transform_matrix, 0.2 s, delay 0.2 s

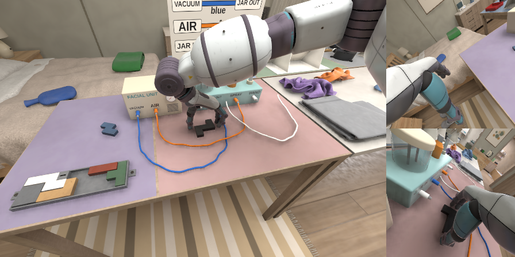R 689 -201 824, 0 -1 -100, -5 -100 1, 95, tips 22 0 153, 30 116 154, 6 116 155. L 721 570 983, 2 0 -100, -100 9 -2, 119, tips 21 14 152, 30 -128 154, 6 -130 155. Camera 257 -24 1236, 70 -21 -69, -29 -96 0
right matrix: 0.999 -0.055 0.000 0.689 -0.055 -0.998 -0.012 -0.201 0.001 0.012 -1.000 0.824; gripper: 0.095; thumb: 0.022 0.000 0.153; index: 0.030 0.116 0.154; middle: 0.006 0.116 0.155
left matrix: -0.085 -0.996 0.019 0.721 -0.996 0.085 -0.003 0.570 0.001 -0.019 -1.000 0.983; gripper: 0.119; thumb: 0.021 0.014 0.152; index: 0.030 -0.128 0.154; middle: 0.006 -0.130 0.155

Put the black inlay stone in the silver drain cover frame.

right matrix: 0.998 -0.055 0.001 0.689 -0.055 -0.998 -0.012 -0.201 0.002 0.012 -1.000 0.821; gripper: 0.094; index: 0.030 0.114 0.154; middle: 0.006 0.115 0.155
left matrix: -0.085 -0.996 0.019 0.721 -0.996 0.085 -0.003 0.570 0.001 -0.020 -1.000 0.983; index: 0.030 -0.129 0.154; middle: 0.006 -0.129 0.155
